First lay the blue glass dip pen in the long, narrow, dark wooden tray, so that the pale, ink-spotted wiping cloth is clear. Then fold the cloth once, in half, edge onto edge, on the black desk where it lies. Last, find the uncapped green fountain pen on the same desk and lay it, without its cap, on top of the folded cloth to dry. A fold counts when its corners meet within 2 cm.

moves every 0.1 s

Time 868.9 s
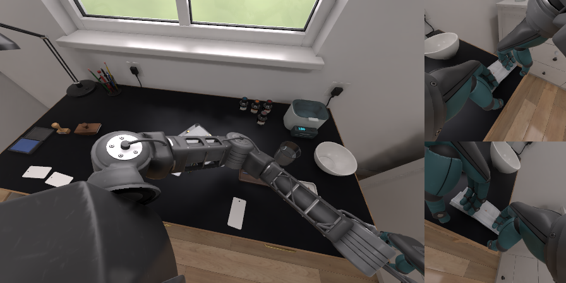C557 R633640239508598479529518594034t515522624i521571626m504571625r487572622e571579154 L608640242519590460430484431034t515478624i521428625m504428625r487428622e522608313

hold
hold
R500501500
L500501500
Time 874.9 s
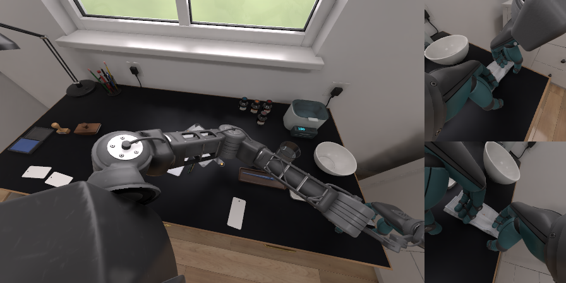C557 R635642260508598480529517594034t518522624i521572625m504571625r487572621e571581177 L610641258519590460430484431034t515478624i521428625m504428625r487428622e516609322

Rt514499500
Rt513499500
Rt509499499
hold
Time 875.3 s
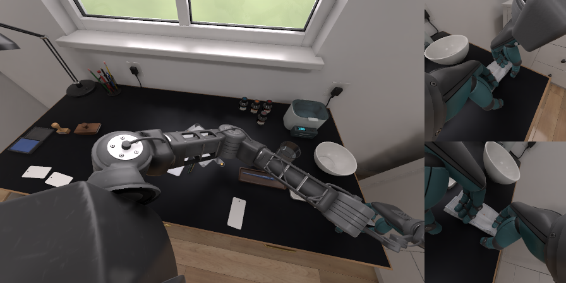C557 R635642260508598480529517594036t534521624i521572625m504571625r487572621e571581177 L610641258519590460430484431034t515478624i521428625m504428625r487428622e516609322

hold
Rt501500500
Lr500498500
hold
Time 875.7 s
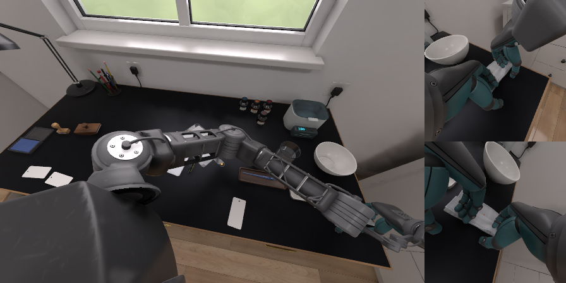C557 R635642260508598480529517594036t535520624i521572625m504571625r487572621e571581177 L610641258519590460430484431034t515478624i521428625m504428625r488428622e516609322

hold
R499502499502500499500
R499503499505500498500
R499504498507500498500
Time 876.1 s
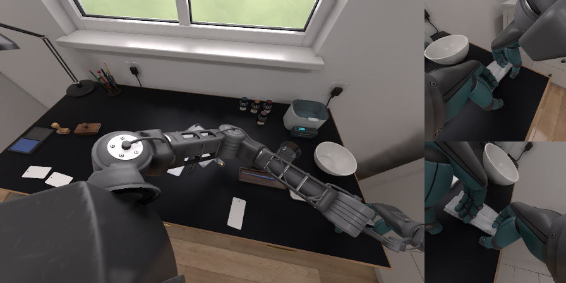C557 R635642260510598484529512595036t536520624i521571625m504571625r487572621e572582174 L610641258519590460430484431034t515478624i521428625m504428625r488428621e516609322

R499504498507500498500
Lr499498501
hold
hold
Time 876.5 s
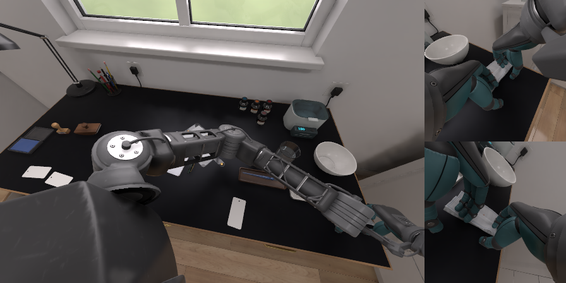C557 R635642260511599489529507595035t536520624i521571625m504571625r487572622e572583170 L610641258519590460430484431034t515478624i521428625m504428625r487428622e516609322

Rt497515501i500500501m500492501r500491500
Ri500493501
Rm500491500r500491500
Rt499506500
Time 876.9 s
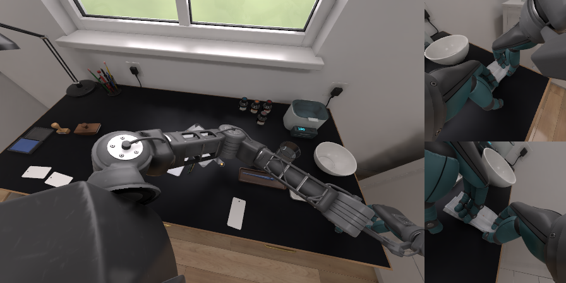C557 R635642260511599490529507595014t533534625i521566626m504563626r487563622e572583170 L610641258519590460430484431034t515478624i521428625m504428625r487428622e516609322

hold
hold
hold
hold
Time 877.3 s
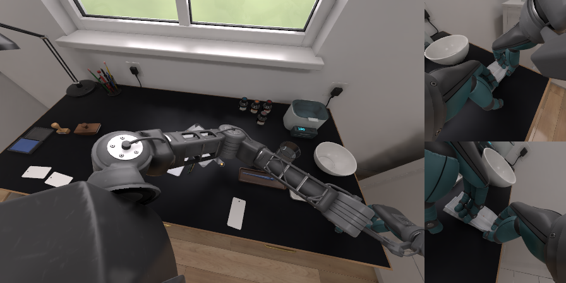C557 R635642260511599490529507595012t532536625i521565626m504561626r487562622e572583170 L610641258519590460430484431034t515478624i521428625m504428625r487428622e516609322

hold
Rt498521492
hold
Lr500497500
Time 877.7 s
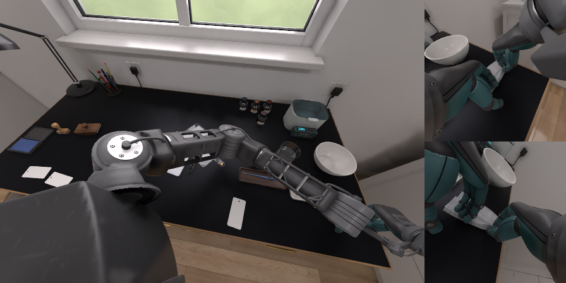C557 R635642260511599490529507595000t531553619i521565626m504561626r487562622e572583170 L610641258519590460430484431034t515478624i521428625m504428625r487428622e516609322

hold
Rt500503498
hold
hold
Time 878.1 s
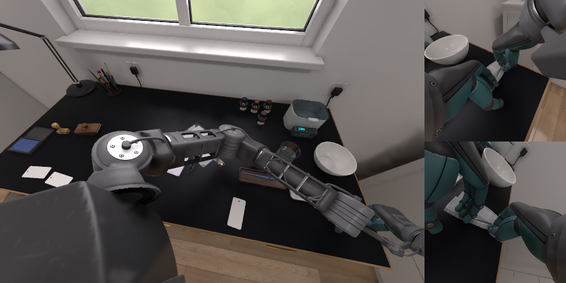C557 R635642260511599489529507595000t531555617i521565626m504561626r487562622e572583170 L610641258519590460430484431034t515478624i521428625m504428625r488427621e516609322

hold
Lr500499501
hold
hold
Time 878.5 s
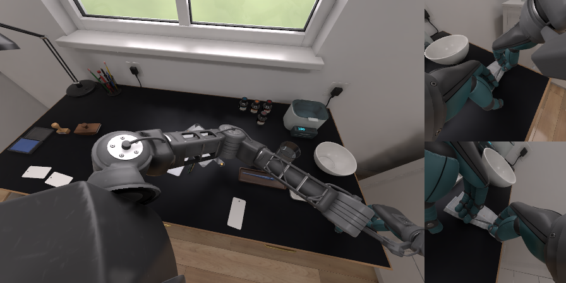C557 R635642260511599489529507595000t531555617i521565626m504561626r487562622e572583170 L610641258519590460430484431034t515478624i521428625m504428625r488428622e516609322

L499498499r499499501
L499493499
L498488499
L497485500r500501499
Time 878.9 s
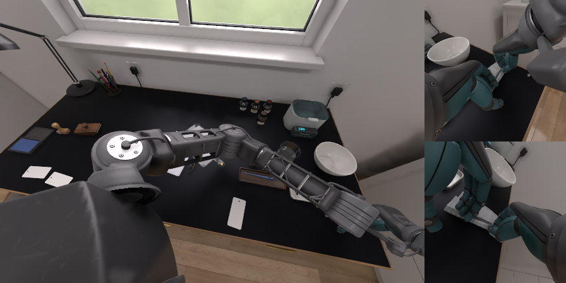C557 R635642260511599490529507595000t531556617i521565626m504561626r487562622e572583170 L609638258519590460430484431034t515478624i521428625m504428625r487427622e517608322

R500501499 L496485501
R500499499 L496486501e501493505
R500496502i500498500 L496488500e501493505
R501493505i500497500 L496491500
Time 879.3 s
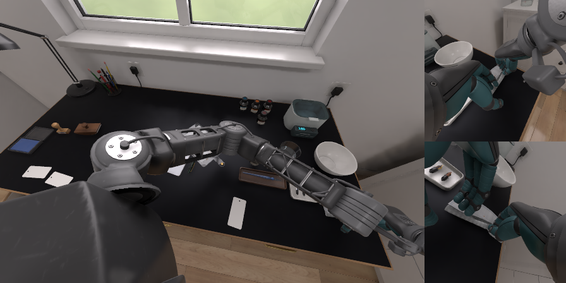C557 R635641260511599489530507595000t531556617i521565626m504561626r487562622e572583171 L608632259519590460430484431034t515478624i521428625m504428625r487428621e517605324

R502493508 L498494501
R502494509e500493510 L499496501
R501496509
R501498508 L500499500
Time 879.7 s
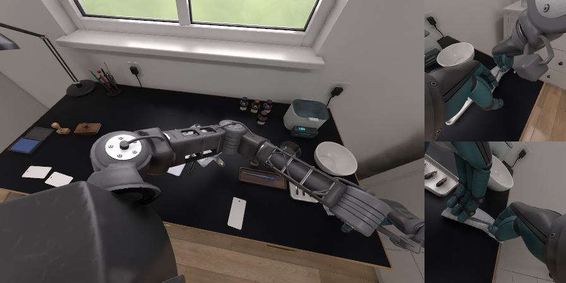C557 R636639264511599489529507595000t531556617i521564627m504561626r487562622e572581174 L607630259519590460430484431034t515478624i521428625m504428625r487428621e517605324

R501500505
hold
hold
hold
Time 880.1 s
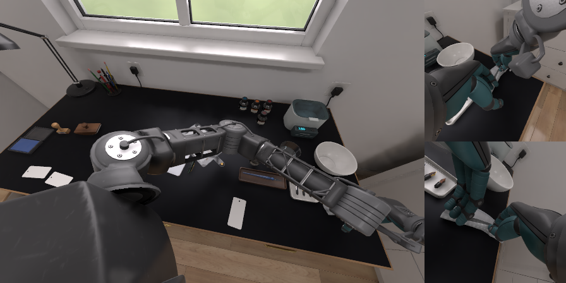C557 R636639265511599489530507595000t531556617i521564627m504561626r487562622e572581176 L607630259519590460430484431034t515478624i521428625m504428625r487428621e518604324

R499502497
R499504495
R499506493
R499505494
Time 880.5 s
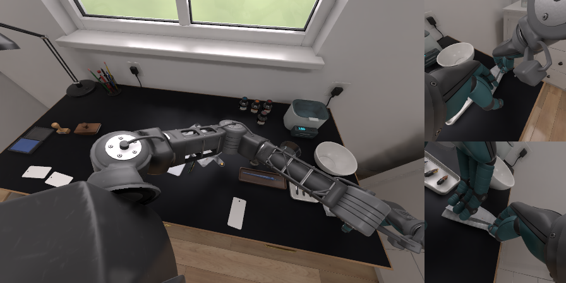C557 R636641263511599489530507595000t531556617i521564627m504561626r487562622e572581174 L607630259519590460430484431034t515478624i521428625m504428625r487428621e518604324

hold
hold
R500500500 L500500500
hold
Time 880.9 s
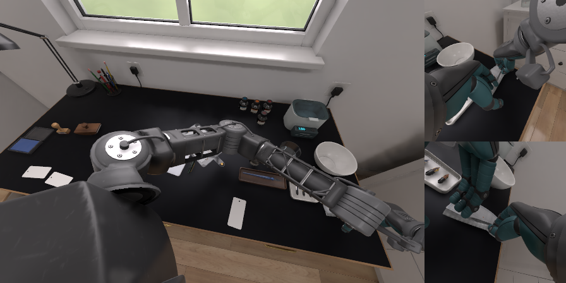C557 R636641262511599489530507595000t531556617i521564627m504561626r487562622e572582173 L607630259519590460430484431034t515478624i521428625m504428625r487428621e518604324

Ri500507499m500508499r500509500
Ri499508500r501510501
Ri499509500m500509500r501512501
Ri500512500m500511501r501512501
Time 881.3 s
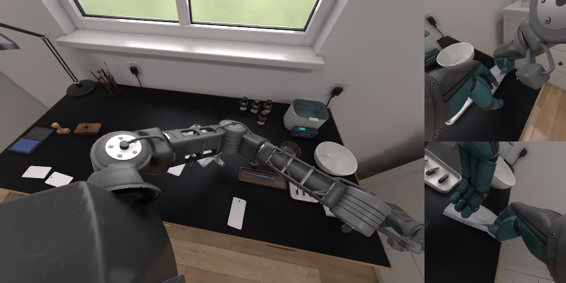C557 R636641262511599489530507595000t531557617i520572626m504570625r488573623e572582173 L607630259519590460430484431034t515478624i521428625m504428625r487428621e518604324

Ri500511500m500512501r500512500
Ri501511500m500511501r500511500
Ri500511499m500511500r499511499
Rm500510499
